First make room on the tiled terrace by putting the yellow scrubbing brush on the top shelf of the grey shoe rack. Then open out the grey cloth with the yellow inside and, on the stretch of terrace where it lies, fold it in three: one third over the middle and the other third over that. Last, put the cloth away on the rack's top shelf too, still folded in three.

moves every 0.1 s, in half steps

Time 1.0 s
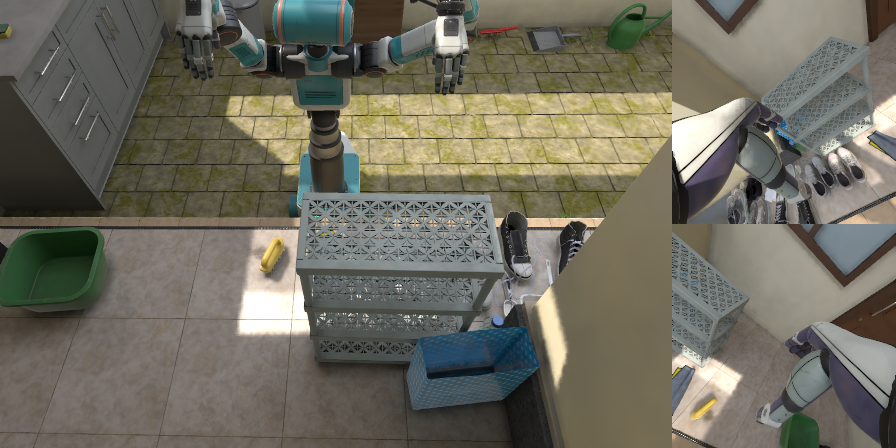C555 R424660476500600500497500400093t515490622i521603619m504605623r487605619l472601598e415679544 L558682484500600500503500600093t515510622i521397619m504395623r487394619l472398598e585694557

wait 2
R502500500500500498500
R506502499500500496500
R510504497501500492500 L500498502
R513504494501500488500
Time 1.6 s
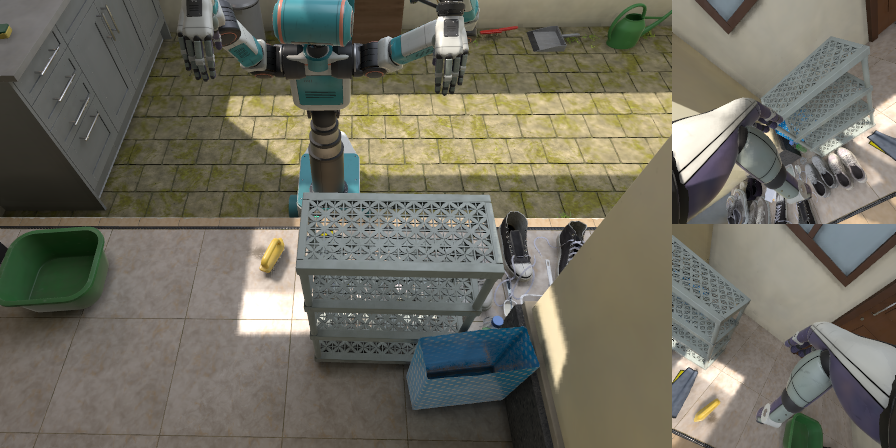C555 R425660475503600500497500400093t515490622i521603619m504605623r487605619l472601598e414680543 L558682484500600500503500600093t515510622i521397619m504395623r487394619l472398598e585694557

R521504493502500486500
R523506491502500482500
R527506491501500478500
R529508491503500475500
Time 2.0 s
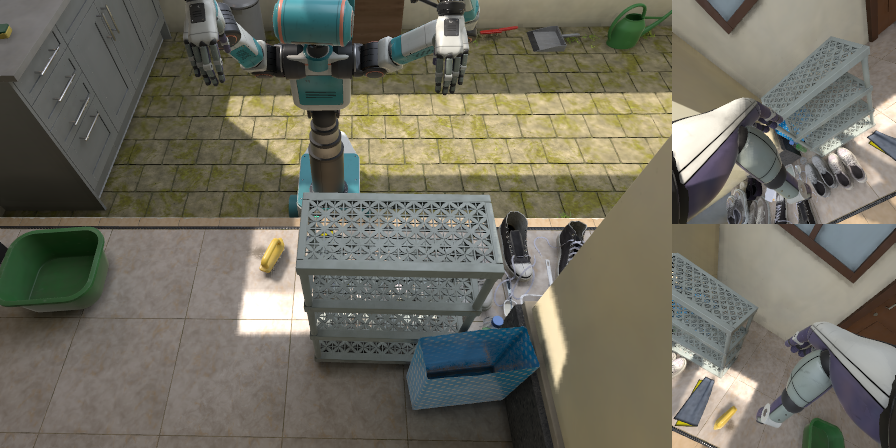C555 R431662473517599501498502400093t515490622i521603619m504605623r487605619l472601598e413681541 L558682484500600500503500600093t515510622i521397619m504395623r487394619l472398598e585694557

R533506492507500473500
R539504493508500469500
R542504495510500465500
R540504495512502462500
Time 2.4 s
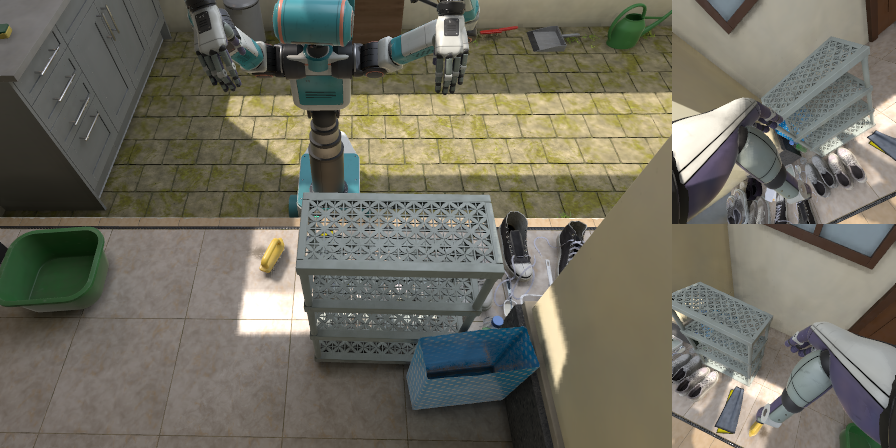C555 R440663472539592507499508400093t515490622i521603619m504605623r487605619l472601598e412684538 L558682485500600500503500600093t515510622i521397619m504395623r487394619l472398598e585694557

R540500497515502460500e484516488
R543496503519500457500e486516488
R541492505523500455500e488520485
R539490507527500453500e486524482
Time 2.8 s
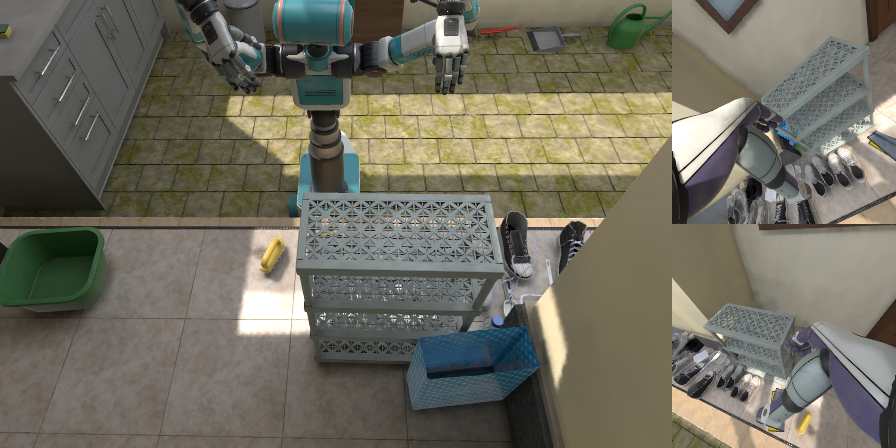C555 R450662472566573518503522403093t515490622i521603619m504605623r487605619l472602598e409688535 L558682485500600500503500600093t515510622i521397619m504395623r487394619l472398598e585694557

R537486510531500452500
R534480514535498452500
R530474519540496449500
R531470521546490444500
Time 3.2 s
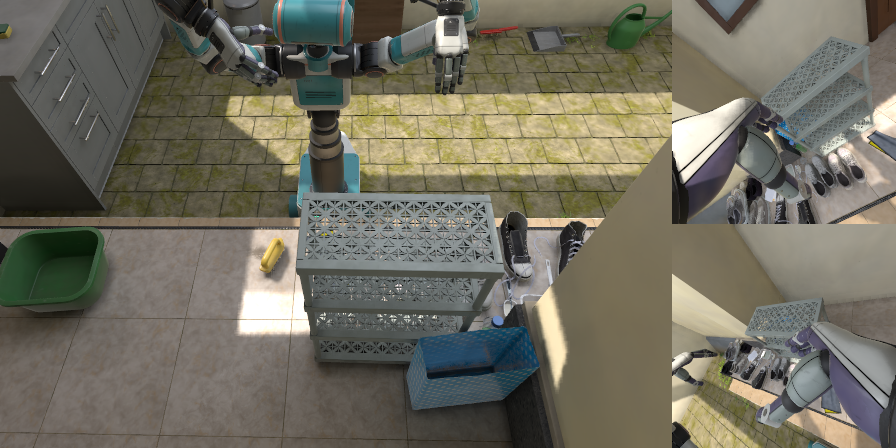C555 R459656476586537534516544411093t515490622i521603619m504605623r487605619l472602598e407694531 L558682485500600500503500600093t515510622i521397619m504395623r487394619l472398598e585694557

R533464524549480438500
R539460526540466433500e491564459 L500500500
R539462524524458431500
R531464521510458430500
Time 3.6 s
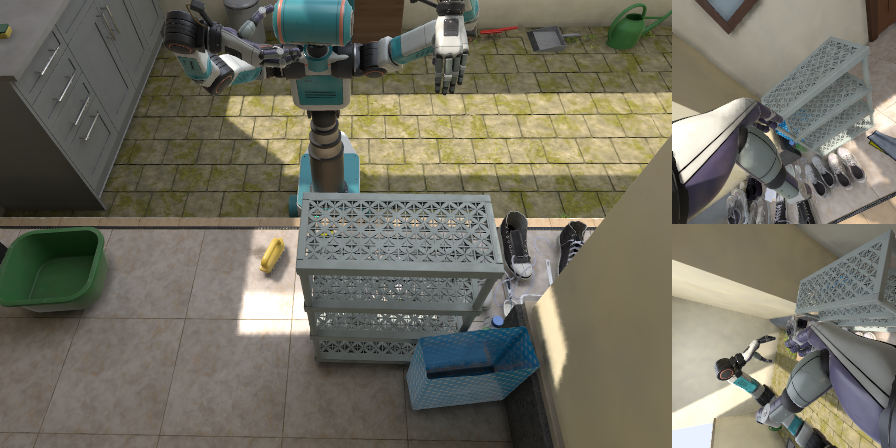C555 R467646482580482557558548434093t515490622i521603619m504605623r487605619l472602598e405707522 L558682484500600500503500600093t515510622i521397619m504395623r487394619l472398598e585694557

R516466516503462427500
R491468511505468421500e517600458
R462474500510474418500e514606466
R430482486516480417500e519608472
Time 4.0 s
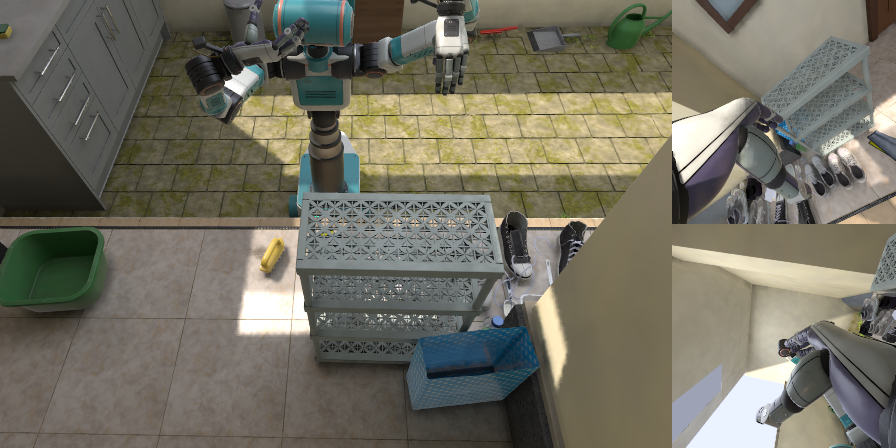C555 R463638484542443571588508454093t515490622i521603619m504605623r487605619l472602598e409728513 L558682484500600500503500600093t515510622i521397619m504395623r487394619l472398598e585694557

R404494475524484417500e523614477
R384514457533486418500e525620487
R364538442539488419500e526620495
R351556433545492424500e525618505
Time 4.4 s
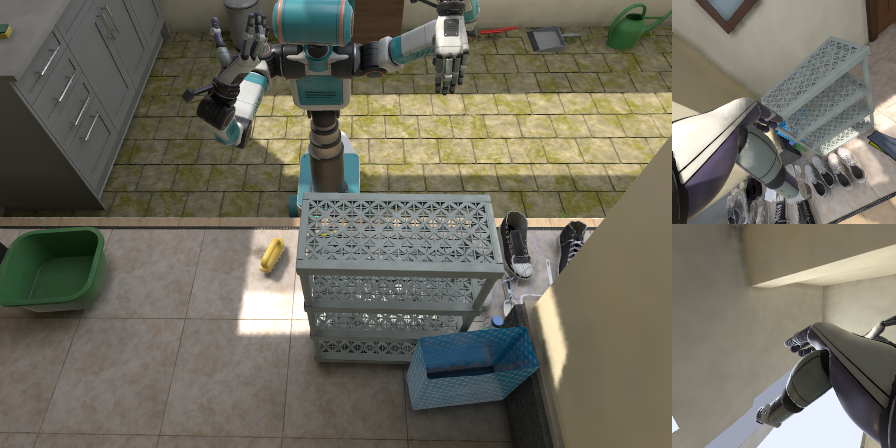C555 R436639475491418556584463460093t515490622i521603619m504605623r487605619l472602598e414753510 L558682484500600500503500600093t515510622i521397619m504395623r487394619l472398598e585694557

R361560434551496434500e523602511
R395538448548500450500e517566510
R436504467545502469500e509530505
R468478482540502483500e502502500
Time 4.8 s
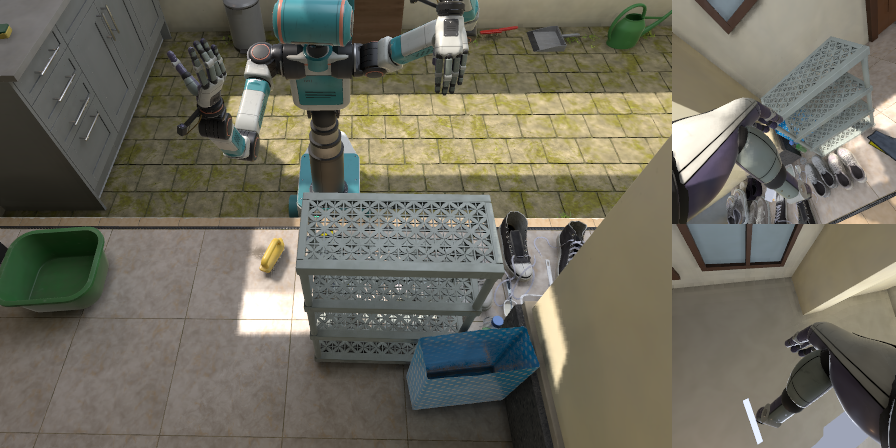C555 R411647462458413525567451445093t515490622i521603619m504605623r487605619l472602598e416767512 L558682484500600500503500600093t515510622i521397619m504395623r487394619l472398598e585694557

R487468489539498491500e500488498
R496472486542492495500e496484496
R501486478546484495500e494486497
R512506466548474496500e492490499
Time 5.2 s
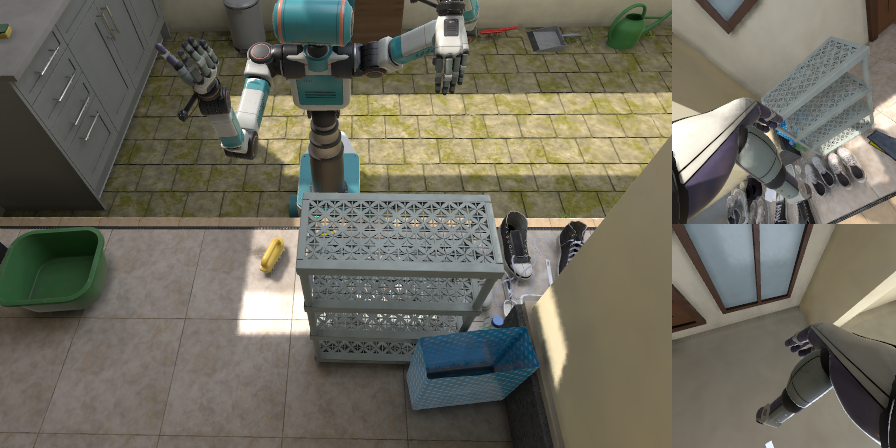C555 R410642457452412495569467436093t515490622i521603619m504605623r487605619l472602598e415765511 L558682484500600500503500600093t515510622i521397619m504395623r487394619l472398598e585694557

R516524462550468496500e488492501
R528538462552462498500e486494502
R538548465554460500500e486494502
R547556474553460502500e486494502
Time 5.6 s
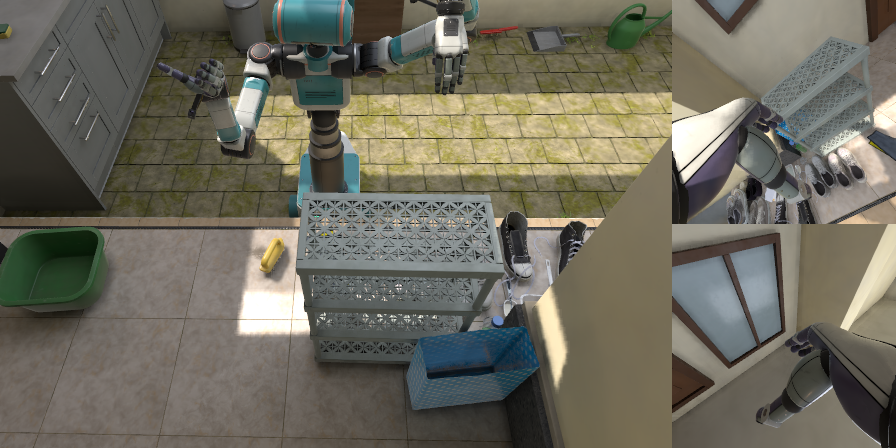C555 R416651447458424450584488448093t515490622i521603619m504605623r487605619l472602598e413764512 L558682484500600500503500600093t515510622i521397619m504395623r487394619l472398598e585694557

R553564488553460506500e484496502
R554576496555460508500e484498502
R554596496561460505500e486504504
R547632490570460498500e487518508
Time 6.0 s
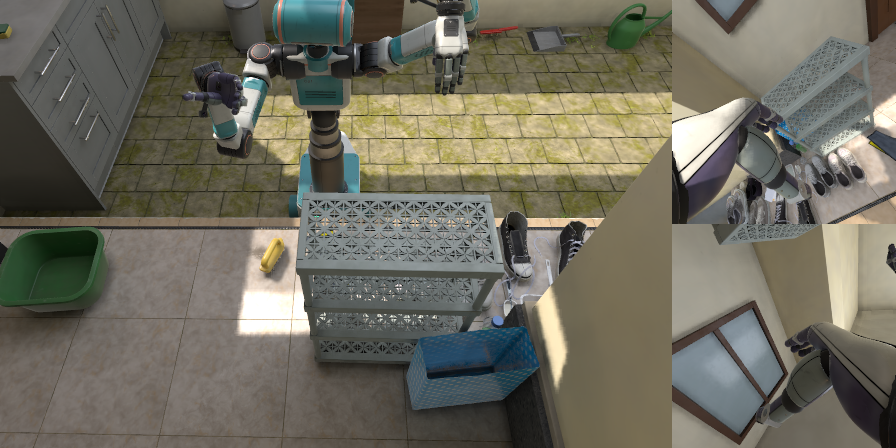C555 R428669444481452414596508475093t515490622i521603619m504605623r487605619l472602598e410764512 L558682484500600500503500600093t515510622i521397619m504395623r487394619l472398598e585694557

R536684480587458486500
R519736474602458474500
R501754478601464466500
R489736489588472463500
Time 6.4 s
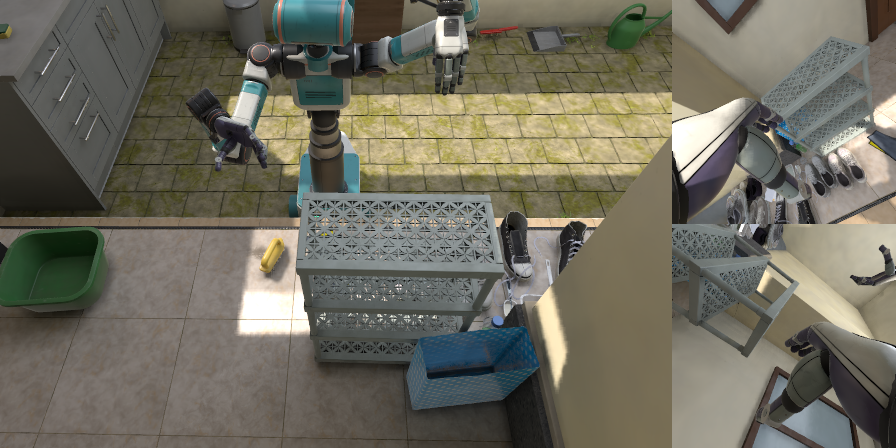C555 R434719439509519402600496508093t515490622i521603619m504605623r487605619l472602598e407778518 L558682484500600500503500600093t515510622i521397619m504395623r487394619l472398598e585694557

R483710506576476465500e480584549
R481688522566478466500e478578553
R478672535562482464500e482574554
R477658545558484465500e485568556
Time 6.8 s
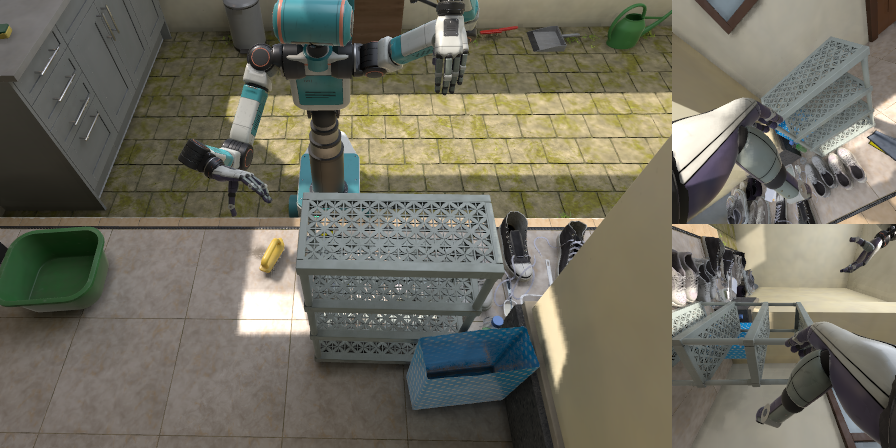C555 R431763444535559427592463514093t515490622i521603619m504605623r487605619l472602598e403796529 L558682484500600500503500600093t515510622i521397619m504395623r487394619l472398598e585694557

R476642553552484466500e485560558
R475626559548486466500e485554558
R473612564547490468500e485548558
R473600564545490471500e487542558
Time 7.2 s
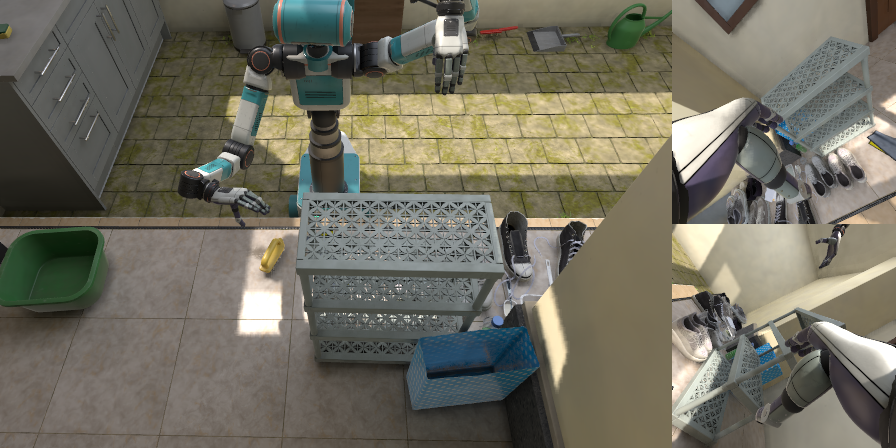C555 R427792458558569456578437503093t515490622i521603619m504605623r487605619l472602598e400809542 L558682484500600500503500600093t515510622i521397619m504395623r487394619l472398598e585694557

R471590564541492471500e488536556
R471580562535494474500e488534556
R471572560528496479500e488530554
R468564554522500483500e490524552
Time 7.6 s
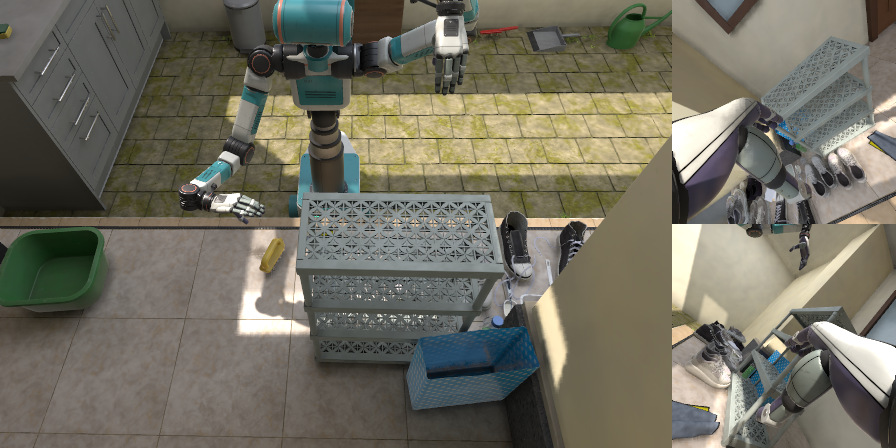C555 R421810472573564477563424488093t515490622i521603619m504605623r487605619l472602598e398817555 L558682484500600500503500600093t515510622i521397619m504395623r487394619l472398598e585694557

R467560548517502488500e490520550
R469556542509504493500
R470552536506506499500
R472546532502506504500
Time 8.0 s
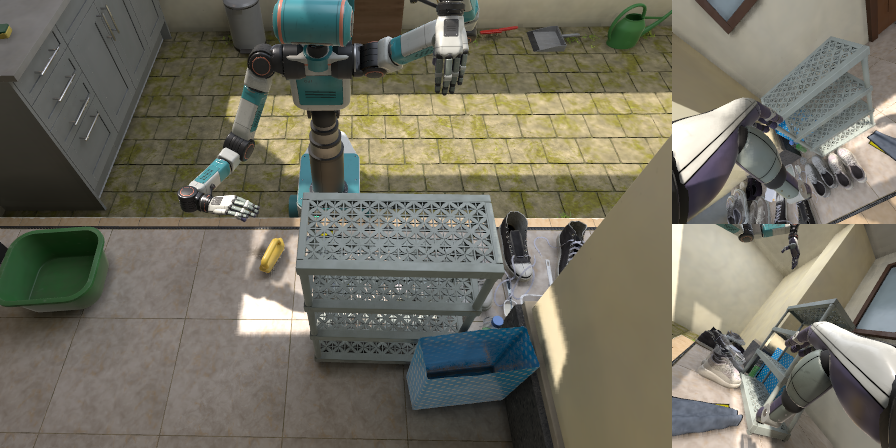C555 R414822482576562480558421479093t515490622i521603619m504605623r487605619l472602598e396821565 L558682484500600500503500600093t515510622i521397619m504395623r487394619l472398598e585694557

R473542527499506506500
R475538523499506508500
R480532520499506508500
R484524516499504506500
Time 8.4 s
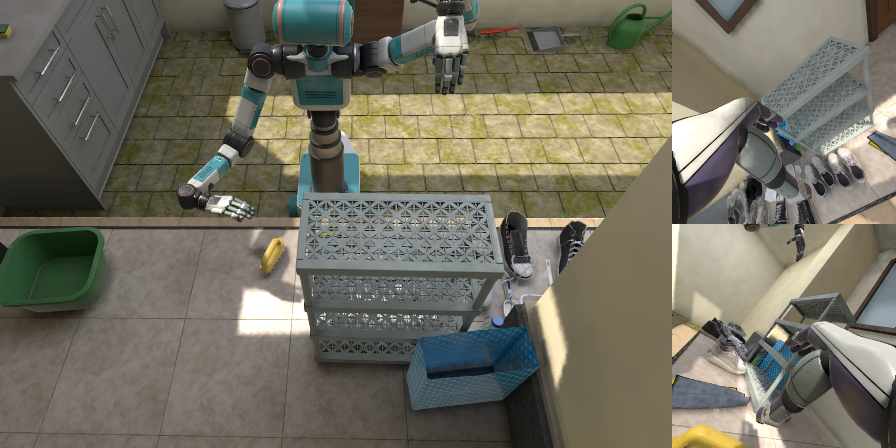C555 R409831487572565476561424477093t515490622i521603619m504605623r487605619l472602598e394822571 L558682484500600500503500600093t515510622i521397619m504395623r487394619l472398598e585694557

R488518514498504504500
R491512509498502504500
R495508505
hold
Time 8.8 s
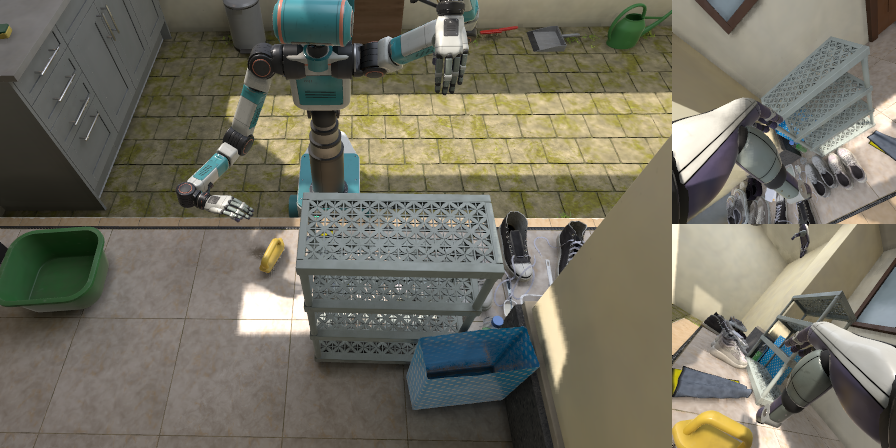C555 R406834489570567474563426476093t515490622i521603619m504605623r487605619l472602598e394823574 L558682484500600500503500600093t515510622i521397619m504395623r487394619l472398598e585694557

hold
hold
R500504502 L500504500e500516484
R500520502e498518504 L500520496e501548456
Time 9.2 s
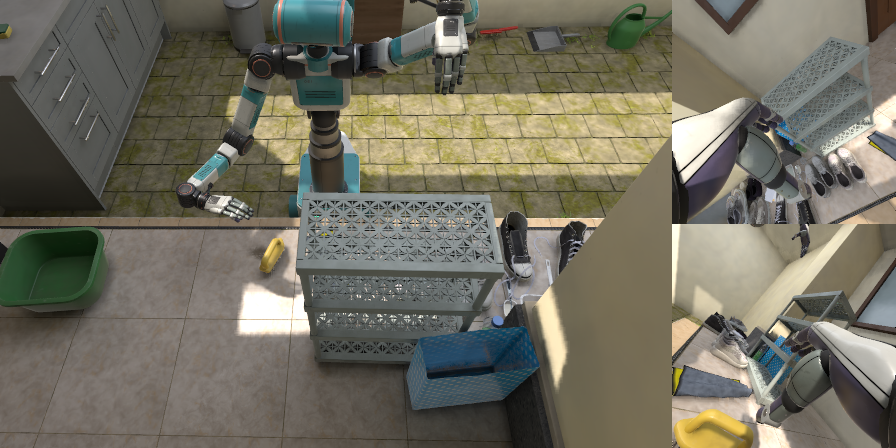C555 R406835489570567474563426477093t515490622i521603619m504605623r487605619l472602598e394823574 L558682485500600500503500600093t515510622i521397619m504395623r487394619l472398598e585696555

R500538500e496534504 L499540494502500500500e498576436
R500548498e496544502 L501550494e499580444
R500550500e496546502 L500550500e502564470
R500542502500500500500e496544502 L501542506e507546491
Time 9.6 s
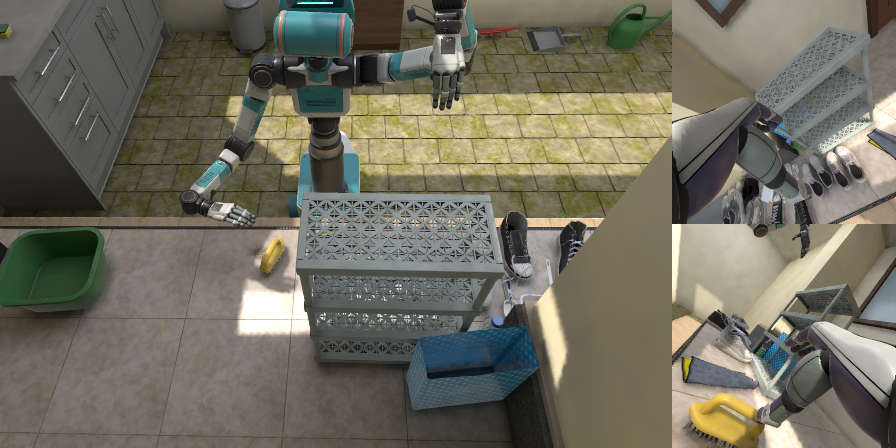C555 R406846489570567474563426476093t515490622i521603619m504605623r487605619l472602598e393832574 L558694483500600500502500600093t515510622i521397619m504395623r487394619l472398598e586711545

R500528502e496542504 L501528508e502532498
R500510500e494530503 L499510506500500500500e498516500
L499498506
R500496500
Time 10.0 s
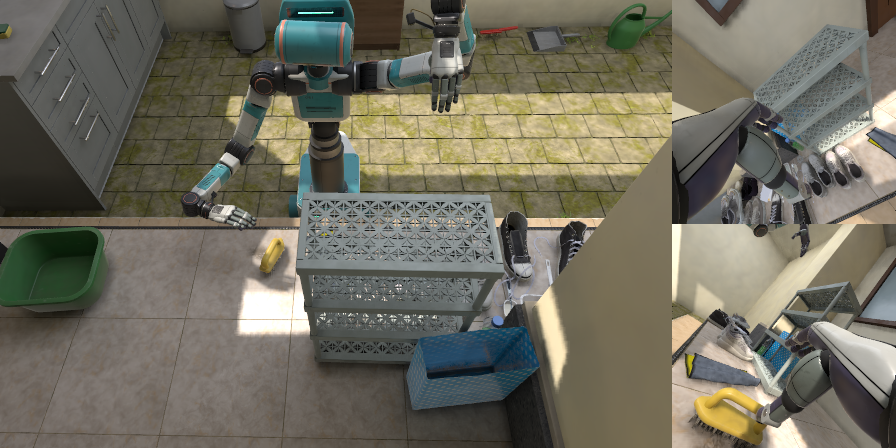C555 R406848489570567474563426476093t515490622i521603619m504605623r487605619l472602598e392838575 L558695485500600500502500600093t515510622i521397619m504395623r487394619l472398598e586716545

hold
L500504498500500500500
Rt500501500i500499500m500499500r500499500l500499500
R502504500t500504500i500496501m500495500r500496500l500497502
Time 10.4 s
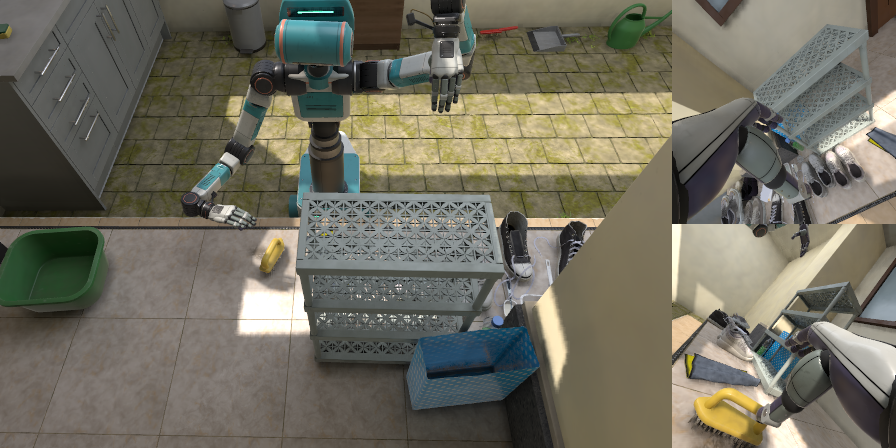C555 R406848489570567474563426476093t515491622i521603619m504605623r488605620l472601599e392838575 L558696485500600500502500600093t515510622i521397619m504395623r487394619l472398598e586716545

R504508500t500508500i500493502m500492500r500492500l500495503
R508516497t500510500i500491503m500490500r500490500l500493504
R509522495t500511500m500490500r500490500l500493503
R513528494498502500500t500511500i500494501m500489500r500490500l501493503
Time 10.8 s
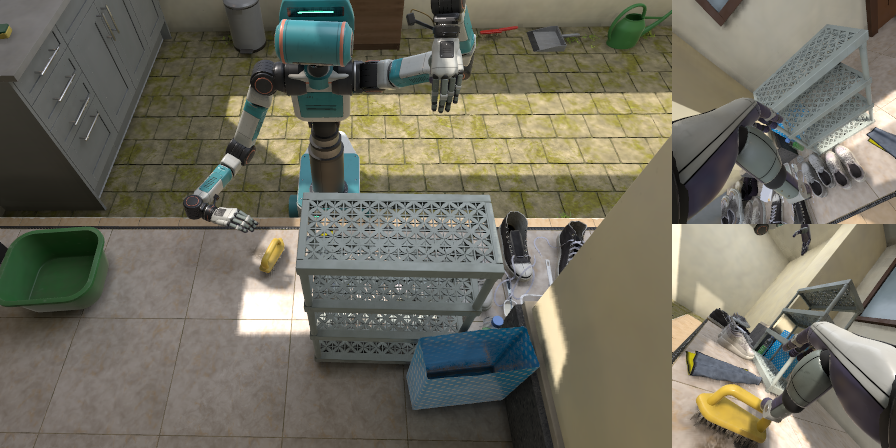C555 R408852488570567474563426476075t515503622i521593622m504592623r488593620l472593603e393838574 L558696485500600500502500600093t515510622i521397619m504395623r487394619l472398598e586716545

R513530494t500511500i500493501m500489500r500489500l501492503
R515532494500500500500t500509500i500491501m500495500r500496500l500493502
R515530492t500505500i500492501m500495500r500496500l500497501
R515532494t501500500i500494501m500498500r500497500l500497501
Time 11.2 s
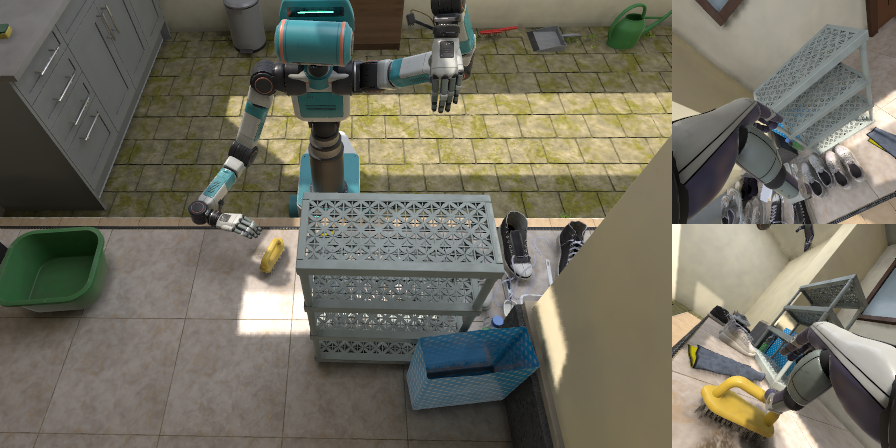C555 R412859486570567474562425476056t515513622i521584623m504584623r488585620l472586605e396839573 L558696485500600500502500600093t515510622i521397619m504395623r487394619l472398598e586716545

R513532494t500494500i499500500m500499500r500500499l500504499
R515532494t500497500i500499500m500499500r500498500l500501500
R517530494t499502500i500500499r500499500l500498500 L500498500
R519530494t500504500i500502500
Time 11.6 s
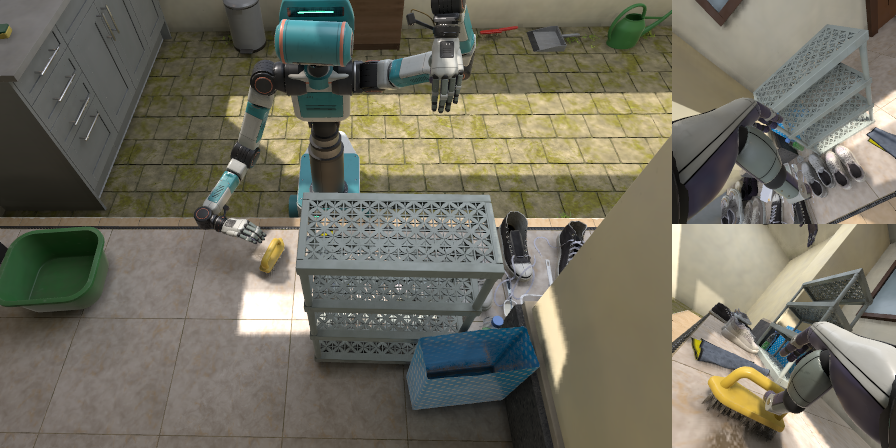C555 R415866485570567474562425476057t515511622i521582623m504583623r488583619l472585605e398840571 L558696484500600500502500600093t515510622i521397619m504395623r487394619l472398598e586716545

R517528494t501517497i500494500m500495499
R513522494t500502500i500499500m500499500l500503500
R510514497t500505499i500497500m500498500l500500501
R504506500t499493501i500502500m500502501
